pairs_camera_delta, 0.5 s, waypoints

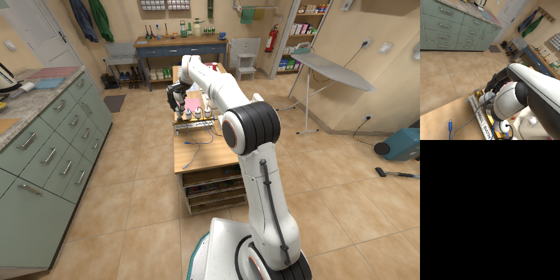R -182 -176 815, 1 69 73, -72 -50 48, 28, tips 22 42 176, 34 90 177, 8 92 178, -14 61 79, -31 60 72. Camera 686, 0 -68 -74

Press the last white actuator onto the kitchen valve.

position x=-18 y=-11 z=+59 rotation rx=+0.5 ry=-3.5 rz=-3.1 grip=-15 thumb thumb_x=+3 thumb_y=+34 thumb_z=-12 index index_x=-3 index_y=-16 index_z=-5 middle middle_x=+0 middle_y=-17 middle_z=-7 ring ring_x=+0 ring_y=+0 ring_z=-1 little little_x=+1 little_y=-1 little_z=+0
